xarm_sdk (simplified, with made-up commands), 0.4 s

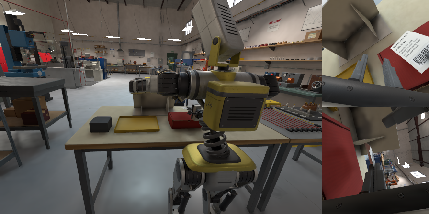R 435 -4 151, 95 29 -4, 4 1 100, 0. L 460 101 209, 76 6 -65, -45 -67 -59, 33. Base. Camera -512 311 485, 94 -10 -32, -9 -99 5
right.set_servo_cartesian([435.2, -3.8, 151.0, 92.4, 0.0, 107.1])
right.set_gripper_position(2)
left.set_servo_cartesian([460.2, 100.6, 209.2, -137.8, -29.1, -57.4])
left.set_gripper_position(255)
base.move(0.0, 0.0, 0.0)

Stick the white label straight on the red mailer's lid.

right.set_servo_cartesian([424.3, -31.4, 139.4, 93.0, -0.1, 92.6])
right.set_gripper_position(0)
left.set_servo_cartesian([477.5, 52.1, 196.7, -162.0, -21.2, -26.1])
base.move(0.1, 0.1, 0.0)
